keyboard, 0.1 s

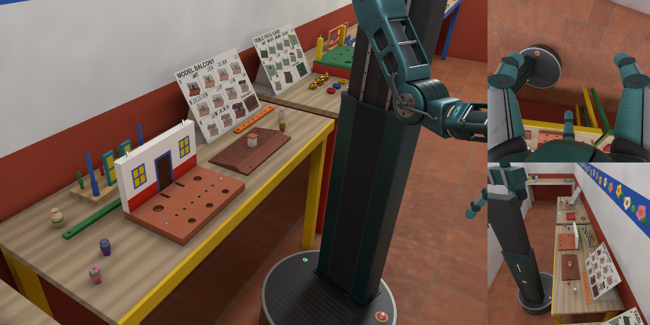R 550 519 616, 0 100 0, -76 -1 -65, 148, tips 0 -84 153, 73 42 153, -73 42 153. Base. Camera 774, 0 53 85, 100 0 0

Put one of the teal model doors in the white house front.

B 20 0 -0.1
